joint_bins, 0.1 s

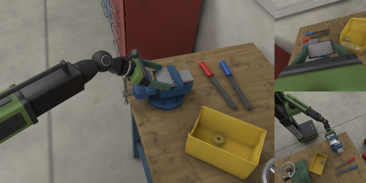R joints 63 150 -39 -40 46, 353 -820 1062, -1 -87 -50, -100 1 1, 100. Torso joints 689. Camera -306 -556 1776, 64 -16 -75, -25 -97 -1

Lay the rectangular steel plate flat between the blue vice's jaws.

126 134 130 124 128 199 128
